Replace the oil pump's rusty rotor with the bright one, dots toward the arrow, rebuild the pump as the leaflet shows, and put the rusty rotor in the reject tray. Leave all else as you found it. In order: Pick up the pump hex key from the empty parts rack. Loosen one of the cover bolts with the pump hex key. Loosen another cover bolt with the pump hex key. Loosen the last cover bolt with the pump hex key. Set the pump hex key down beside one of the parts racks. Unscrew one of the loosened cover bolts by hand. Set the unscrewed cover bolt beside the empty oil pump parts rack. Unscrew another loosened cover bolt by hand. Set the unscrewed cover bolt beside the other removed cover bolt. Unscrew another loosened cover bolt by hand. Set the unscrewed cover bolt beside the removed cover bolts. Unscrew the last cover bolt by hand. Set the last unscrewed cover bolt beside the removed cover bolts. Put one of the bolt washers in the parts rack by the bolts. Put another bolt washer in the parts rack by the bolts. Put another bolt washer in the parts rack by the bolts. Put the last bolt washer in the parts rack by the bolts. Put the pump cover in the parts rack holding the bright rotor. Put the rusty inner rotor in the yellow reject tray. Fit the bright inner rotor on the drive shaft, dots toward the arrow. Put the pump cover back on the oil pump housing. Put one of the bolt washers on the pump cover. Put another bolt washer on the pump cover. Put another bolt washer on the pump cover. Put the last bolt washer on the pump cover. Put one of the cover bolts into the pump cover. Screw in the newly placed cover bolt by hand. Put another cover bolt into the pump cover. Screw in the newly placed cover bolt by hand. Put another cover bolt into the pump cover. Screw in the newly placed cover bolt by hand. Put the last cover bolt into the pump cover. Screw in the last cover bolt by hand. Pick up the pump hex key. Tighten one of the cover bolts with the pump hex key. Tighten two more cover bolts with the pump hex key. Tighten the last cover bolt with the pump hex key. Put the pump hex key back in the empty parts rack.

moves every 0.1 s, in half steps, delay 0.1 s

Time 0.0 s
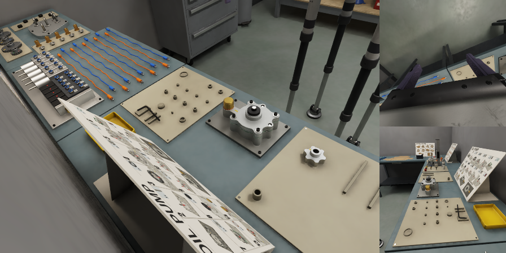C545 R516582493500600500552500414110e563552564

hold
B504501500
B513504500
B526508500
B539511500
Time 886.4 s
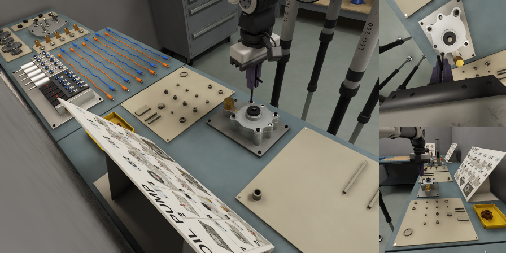C545 R530604387501600503413503450005e493545468

hold
R498498498
hold
R498500496
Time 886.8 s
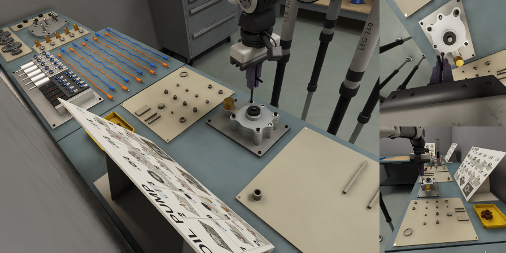C545 R530604387501600503413502450005e493544468

R500502498498496500500
R500502498498490500500
R500502500498484500500
R500502500498482500500
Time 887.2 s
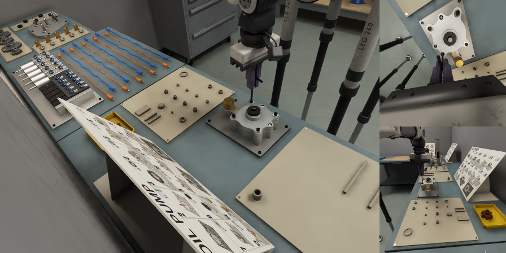C545 R530604387501600503415503448005e493545468

R500502500500480500500
R500500502500480500500
R500500502500482500500
R500500500500482500500
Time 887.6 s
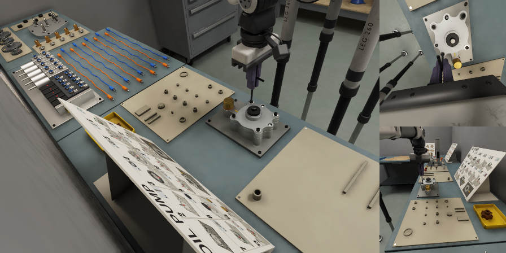C545 R530604387501600503423503436005e493546468

R500500500500482502500
R500500500500480502500
R498500500500480500500
R500500500500482500500
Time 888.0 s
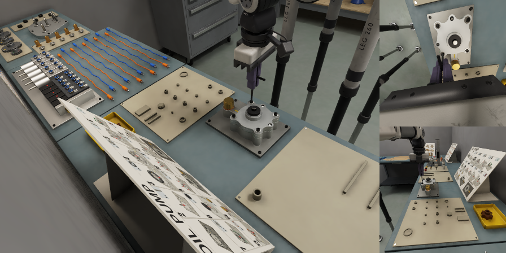C545 R530604387500600503431502427005e493547468

R500498500500486502500
R500496500
R500492500
R500490500
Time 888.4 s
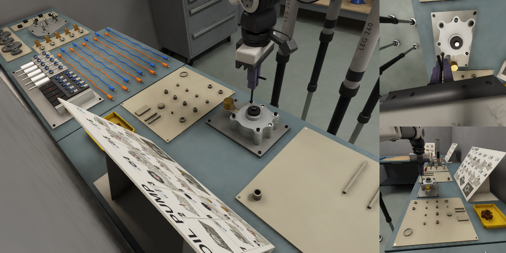C545 R530604387500600503440502420005e493547468

R500494500
R498502500
R496504498
R494504498
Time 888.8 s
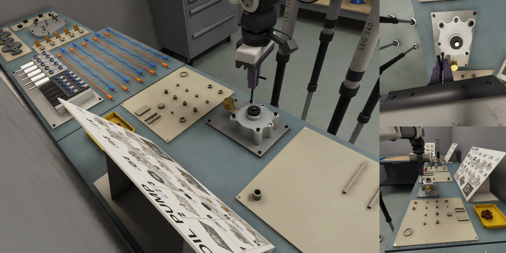C545 R530604387500600503440502420005e493547468

R496504498
R500500500
R502498502
hold
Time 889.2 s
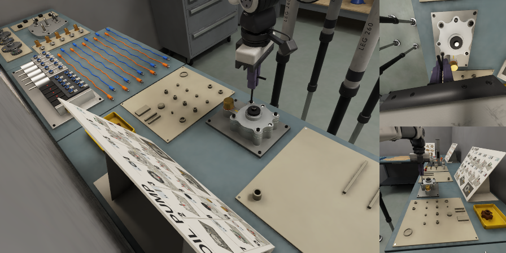C545 R530604387500600503440503420005e493547468

R500500500
R498502498
R496504498
R496506498
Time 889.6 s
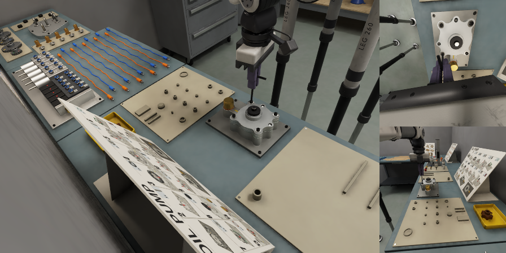C545 R530604387500600503440503420005e493547468

R500500500
hold
hold
R500500500500500500500
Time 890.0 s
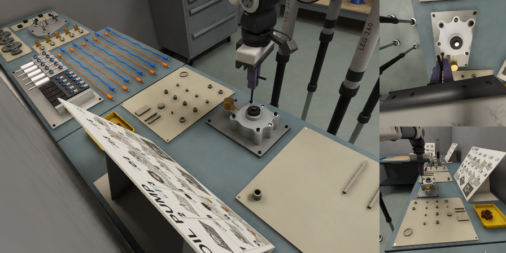C545 R530604387500600503440502420005e493547468

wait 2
R500502500498500500500
R500504500
R500506500498500500500
R500506500498500500500
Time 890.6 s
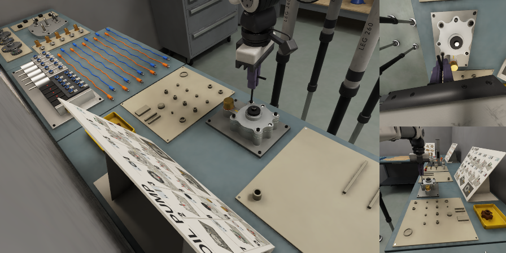C545 R530604387500600502440502420005e493548468

R498506502496500498500
R498506502496502498500
R500504500498508500500
R500504500500514500500
